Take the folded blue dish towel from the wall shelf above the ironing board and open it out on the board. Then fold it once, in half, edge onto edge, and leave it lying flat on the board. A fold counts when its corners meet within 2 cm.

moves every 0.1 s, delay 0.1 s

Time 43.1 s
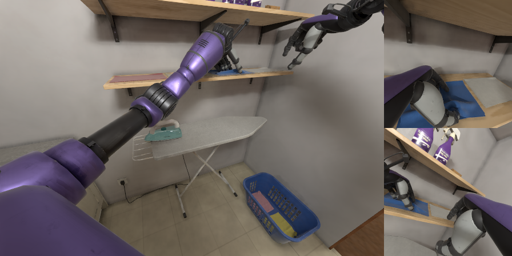C531 R634510451488585551510450586058t527524718i527639719m511576630r482570615l463569604e660516274 L576529503564570531537507407052t528471718i526363720m511424630r482430616l463432604e466545372

L502501494
Lt496505500
Lt495505500
Lt495506500
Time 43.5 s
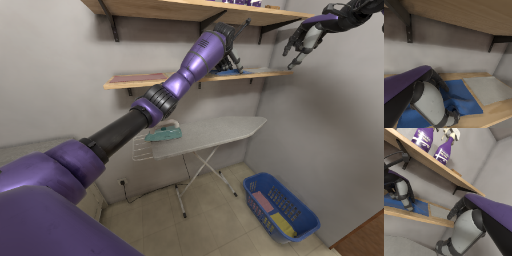C531 R634510451488585551510450586058t527524718i527639719m511576630r482570615l463569604e660516274 L577529501564570531537507407052t528471717i526363720m511424630r482430616l463432604e466546372

hold
L500499497499500500500t495505501
L500497496497500499500t495505501
L500498495495501498500t495504500
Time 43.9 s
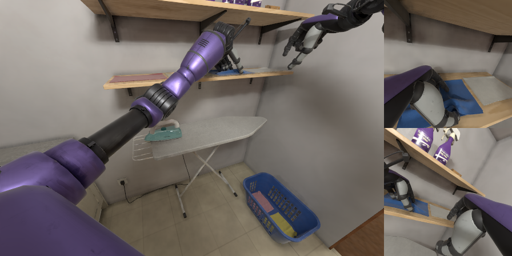C531 R634510451488585551510450586058t527524718i527639719m511576630r482570615l463569604e660516274 L577529501565570530537505407055t526474718i526363720m511424630r482430616l463432604e467545372

L500499495495500498500t498501500
L499500497496500499500t502498500
L499500497497500499500t504496500
hold
